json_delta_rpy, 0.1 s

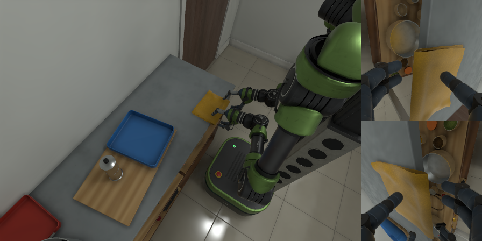R 307 -71 23, 59 24 -77, -80 3 -61, 57, tips 0 -37 145, 12 37 147, -12 37 146. L 309 62 23, 62 -2 -79, 79 1 62, 57, tips 0 37 145, 12 -37 147, -12 -38 147. Base. Camera 184 694 978, 26 -45 -85, -84 -55 4

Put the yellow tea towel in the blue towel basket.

{"right": {"position": {"x": -1.3, "y": -0.8, "z": -2.8}, "rotation": {"roll": 0.1, "pitch": -3.0, "yaw": 0.5}, "grip": 0.44, "thumb": {"thumb_x": 0.0, "thumb_y": 1.1, "thumb_z": 0.0}, "index": {"index_x": 0.0, "index_y": -1.2, "index_z": 0.0}, "middle": {"middle_x": 0.0, "middle_y": -1.3, "middle_z": 0.5}}, "left": {"position": {"x": -1.7, "y": -0.8, "z": -2.5}, "rotation": {"roll": 0.4, "pitch": -2.8, "yaw": 0.4}, "grip": 0.43, "thumb": {"thumb_x": 0.0, "thumb_y": -1.1, "thumb_z": 0.0}, "index": {"index_x": 0.0, "index_y": 1.2, "index_z": 0.0}, "middle": {"middle_x": 0.0, "middle_y": 1.1, "middle_z": 0.0}}}
